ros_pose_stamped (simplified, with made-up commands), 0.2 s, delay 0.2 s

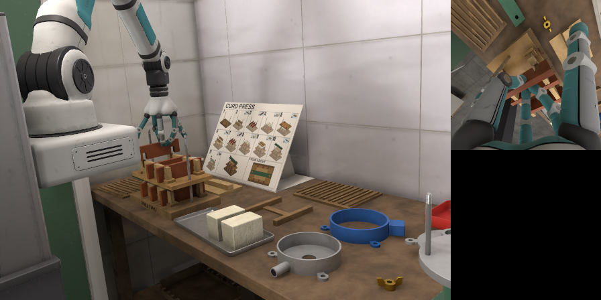R 472 283 188, -2 2 -100, -8 -100 -1, 8, tips 0 -12 146, 100 -33 140, 6 10 146, -7 10 146, -89 -29 145. Base. Camera -241 -822 423, 65 73 -21, 73 -67 -9
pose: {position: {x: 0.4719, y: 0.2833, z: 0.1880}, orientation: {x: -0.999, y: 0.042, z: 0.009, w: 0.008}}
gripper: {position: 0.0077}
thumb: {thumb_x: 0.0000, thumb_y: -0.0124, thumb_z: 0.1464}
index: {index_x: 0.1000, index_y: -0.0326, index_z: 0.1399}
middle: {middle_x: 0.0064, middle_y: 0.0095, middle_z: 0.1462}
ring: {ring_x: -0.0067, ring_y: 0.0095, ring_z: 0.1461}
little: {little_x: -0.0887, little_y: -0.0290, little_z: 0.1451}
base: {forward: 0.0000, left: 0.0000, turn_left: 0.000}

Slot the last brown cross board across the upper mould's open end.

pose: {position: {x: 0.4726, y: 0.2830, z: 0.1644}, orientation: {x: -0.999, y: 0.042, z: 0.009, w: 0.008}}
gripper: {position: 0.0000}
thumb: {thumb_x: 0.0000, thumb_y: 0.0085, thumb_z: 0.1322}
index: {index_x: 0.0998, index_y: -0.0325, index_z: 0.1404}
middle: {middle_x: 0.0003, middle_y: -0.0084, middle_z: 0.1352}
ring: {ring_x: -0.0006, ring_y: -0.0071, ring_z: 0.1359}
little: {little_x: -0.0887, little_y: -0.0292, little_z: 0.1450}
